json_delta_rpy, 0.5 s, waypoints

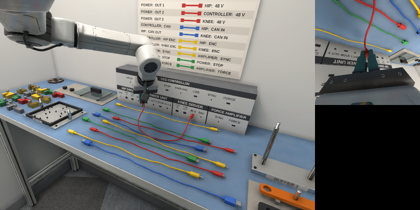R 828 169 87, 39 32 -87, -63 78 0, 11. Base. Camera 218 -197 407, 81 39 -44, 46 -89 4

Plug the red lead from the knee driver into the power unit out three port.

{"arm": {"position": {"x": 15.0, "y": -58.7, "z": -14.8}, "rotation": {"roll": 0.1, "pitch": 0.0, "yaw": -20.8}, "grip": 0.00}, "base": {"forward": 0.2, "left": 0.0, "turn_left": 0.0}}
